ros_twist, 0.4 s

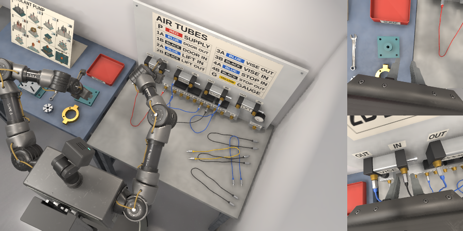R 749 -42 214, 61 -3 -79, -5 -100 0, 28. L 495 239 201, 34 -7 -94, -20 -98 0, 28. Base. Camera -132 -440 1692, 42 14 -90, 40 -92 5

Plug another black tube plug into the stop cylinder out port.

right_twist: {linear: {x: -0.050, y: 0.018, z: 0.047}, angular: {x: 0.03, y: 0.00, z: 0.00}}
right_gripper: {position: 0.028}
left_twist: {linear: {x: 0.000, y: 0.000, z: 0.000}, angular: {x: 0.00, y: 0.00, z: 0.00}}
left_gripper: {position: 0.028}
cmd_vel: {linear: {x: 0.000, y: 0.000}, angular: {z: 0.000}}
